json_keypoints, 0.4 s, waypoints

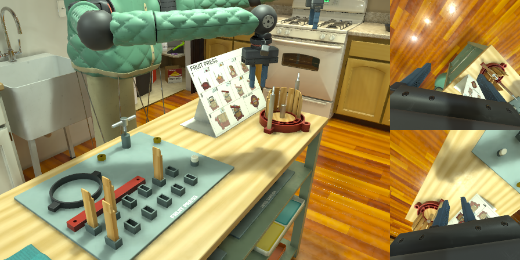R 883 -135 253, 0 1 -100, -63 -78 -1, 28. L 810 491 363, 0 0 -100, 51 -86 0, 110. Base. Camera 1396 -1097 615, -57 69 -45, 77 63 0
{"right": {"points": [882.4, -135.9, 372.6, 898.1, -116.2, 252.8, 867.9, -153.4, 252.3]}, "left": {"points": [809.4, 491.1, 483.0, 842.4, 435.4, 362.9, 776.7, 547.5, 363.1]}, "base": [0.0, 0.0, 0.000]}

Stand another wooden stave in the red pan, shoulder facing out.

{"right": {"points": [860.9, -278.1, 375.6, 872.3, -256.7, 255.7, 849.4, -298.8, 255.6]}, "left": {"points": [809.4, 491.8, 482.9, 842.4, 435.8, 362.8, 776.6, 548.0, 362.9]}}
